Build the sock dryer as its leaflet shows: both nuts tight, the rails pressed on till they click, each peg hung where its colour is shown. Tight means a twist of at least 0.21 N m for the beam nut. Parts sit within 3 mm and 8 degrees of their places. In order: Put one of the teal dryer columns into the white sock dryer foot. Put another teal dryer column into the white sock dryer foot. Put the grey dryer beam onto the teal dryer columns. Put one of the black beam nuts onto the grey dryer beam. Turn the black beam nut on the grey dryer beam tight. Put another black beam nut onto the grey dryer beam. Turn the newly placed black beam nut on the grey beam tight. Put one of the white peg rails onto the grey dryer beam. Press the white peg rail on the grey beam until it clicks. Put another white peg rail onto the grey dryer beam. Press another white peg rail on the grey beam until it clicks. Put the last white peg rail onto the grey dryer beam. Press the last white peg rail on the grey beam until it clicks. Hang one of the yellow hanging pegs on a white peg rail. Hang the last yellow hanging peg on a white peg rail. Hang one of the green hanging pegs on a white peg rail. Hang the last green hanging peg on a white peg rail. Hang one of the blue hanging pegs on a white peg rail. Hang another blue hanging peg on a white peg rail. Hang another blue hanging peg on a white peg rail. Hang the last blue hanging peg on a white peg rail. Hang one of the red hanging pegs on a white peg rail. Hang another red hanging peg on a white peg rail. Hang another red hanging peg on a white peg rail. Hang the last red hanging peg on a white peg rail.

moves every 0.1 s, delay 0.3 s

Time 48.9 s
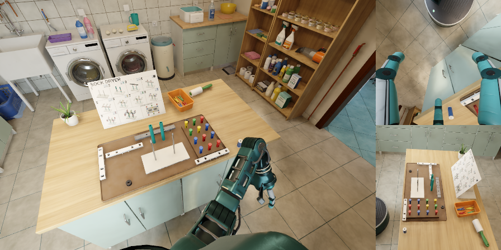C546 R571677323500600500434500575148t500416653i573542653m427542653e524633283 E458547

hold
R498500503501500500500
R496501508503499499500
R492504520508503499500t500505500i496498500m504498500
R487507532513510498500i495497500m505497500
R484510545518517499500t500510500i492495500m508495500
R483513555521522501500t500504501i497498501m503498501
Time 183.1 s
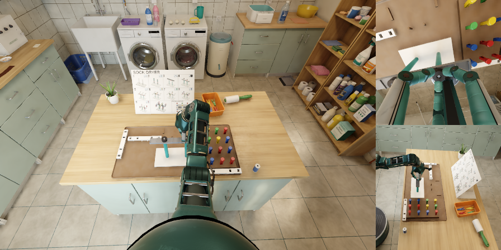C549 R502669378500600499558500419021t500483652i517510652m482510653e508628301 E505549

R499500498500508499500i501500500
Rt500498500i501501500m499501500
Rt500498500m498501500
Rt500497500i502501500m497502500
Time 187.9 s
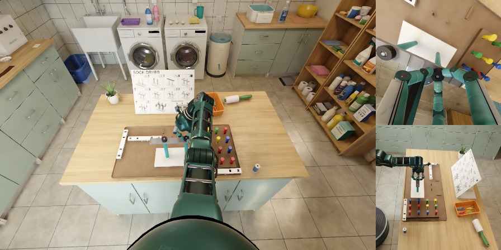C549 R502670378501600500597499477022t500479652i516509651m483510652e512619309 E505549

R500500500501560500500i489493494
R499499500501551500500t500506498i493496497m509495496
R499499501501531500500t500501500i499499500m502499500
R499499502500512500500t500499500i501500500m499500500
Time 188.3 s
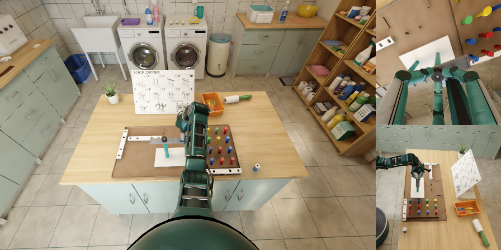C549 R502670378500600500555499416022t500480651i515509650m483510652e509628301 E505549

Rt500498500i501501500m499501500
R499500501499491500500t500497500i501501499m499501499
R499501499499469499500t500497500i502501499m499501499
R500501499500450500500
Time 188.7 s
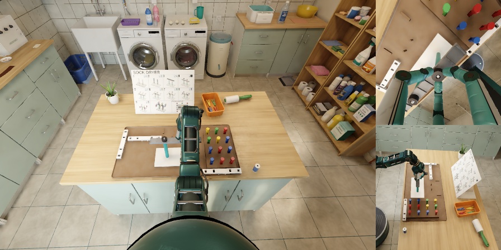C549 R502669378500600501518501402026t500479651i517510651m480511653e505630298 E505549

R500501500500442500500
R501500500500441501500i501501500m499501500
R501499500499441501500t500499500i502501501m498501500
R500499501499443501500t500502501i500500502m502499501
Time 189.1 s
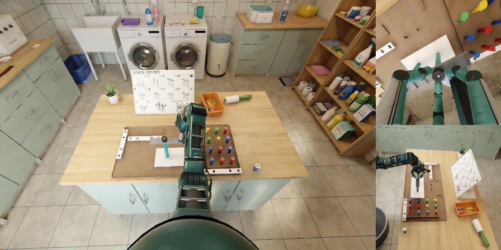C549 R502670378501600500571499429030t500476651i519511651m479512652e509627302 E505549

R499500501500448500500t500508501i494497502m508496501
R499500500500454500500t500501500i499499500m503498499
R500500499500466500500t500499500i499500500m501499500
R501499500500481501500t500502499i498499499m503499499
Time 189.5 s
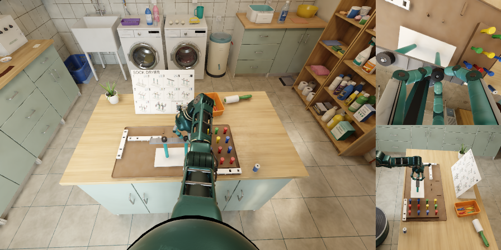C549 R502670379501600500600499503028t500478652i519511652m480511653e512613313 E505549

R501500500500504500500t500508498i491495497m509495497
R500500501500528500500t500513496i485492494m515491493
R500500500500543500500t500511496i488493495m513492494
R500500500500552500500t500511496i488493494m515491493
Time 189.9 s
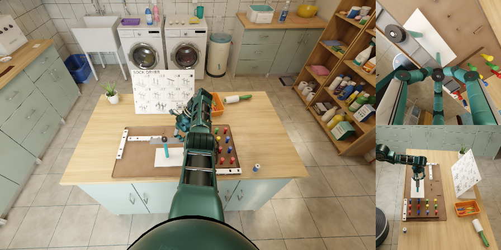C549 R502670379500600500595500530024t500479652i517510652m482510653e512605318 E505549

R500501500500558500500t500512495i486492493m516491492
R500501500500560500500t500513494i484491491m518490490
R500500500501560500500
R500500500501560500500
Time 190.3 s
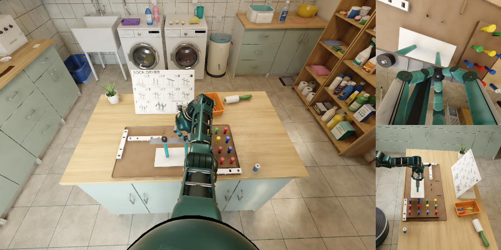C549 R502670378501600500596499471022t500481652i516509652m482510653e512618310 E505549

R500500500501555500500t500509496i489494494m513493494
R500500500501536500500t500502499i497498499m504498499
R500500500500515500500t500499500i501500500m499500500
R500501500500504500500t500498500m499501500
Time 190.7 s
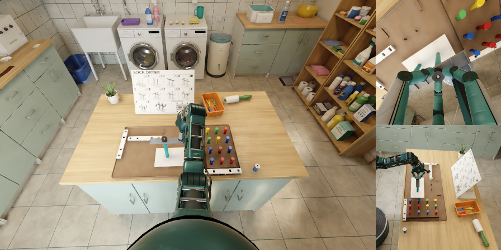C549 R502670378500600500532500405022t500481652i516509652m482510653e506630298 E505549

Rt500498500i501501500m498501500
Rt500498500i502501500
Rt500495500i506503500m496502499
hold
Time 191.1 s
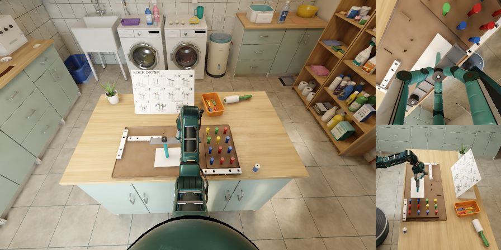C549 R502670378500600501518501402026t500479652i518510652m481511653e505631298 E505549

hold
Rt500498500
R500499500500489500500t500499500
R500499500499466500500
